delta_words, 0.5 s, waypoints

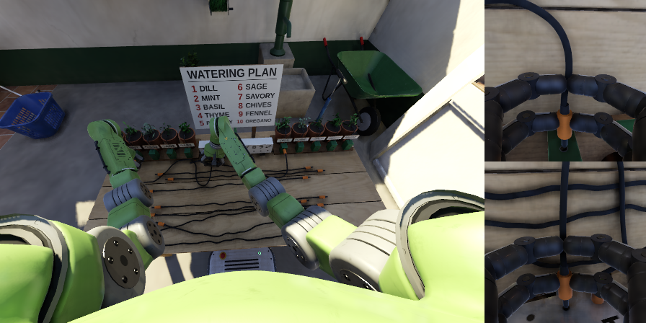R -154 695 420, -29 96 -5, -96 -29 -5, 0, tips 18 -8 131, 18 6 131, -18 10 130, -18 -12 130. L -540 698 396, -14 99 -5, -99 -14 -4, 0, tips 19 8 130, 18 -6 131, -18 -11 129, -18 11 128. Base. Camera 738, 0 85 53, 100 0 0

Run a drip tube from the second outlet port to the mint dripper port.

R left 1 away 11 tipaway 0t500520482i500470473m500473478r500528478 L away 10 tipaway 0t499481485i500529474m500527479r500474481 B500500500
